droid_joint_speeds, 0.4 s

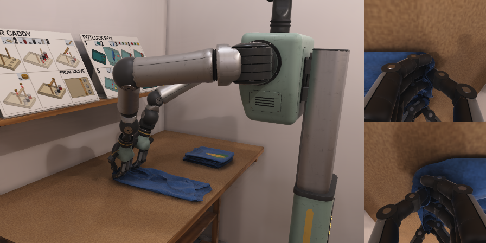R joints 82 10 -115 68 -45 -6 -34, 649 -1 837, 27 20 -94, -96 -3 -28, 0, tips 0 -5 143, 23 3 144, 0 12 147, -23 3 144. L joints 85 22 -119 80 -42 -14 -31, 644 102 836, 34 -11 -93, 94 4 34, 0, tips 0 10 144, 23 0 145, 0 -8 148, -23 0 145. Torso joints 805. Base. Camera -193 1138 1363, 45 -86 -22, -88 -47 4

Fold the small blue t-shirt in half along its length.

[-0.03, -0.02, -0.01, -0.03, 0.07, -0.04, -0.02, 1.00, 0.000, 0.000, 0.000, 0.000, 0.000, 0.000, 0.000, 0.000, 0.000, 0.000, 0.000, 0.000, 0.00, 0.00, 0.00, 0.00, 0.00, 0.00, 0.00, 1.00, 0.000, 0.000, 0.000, 0.000, 0.000, 0.000, 0.000, 0.000, 0.000, 0.000, 0.000, 0.000, 0.000, 0.000, 0.000, 0.000]
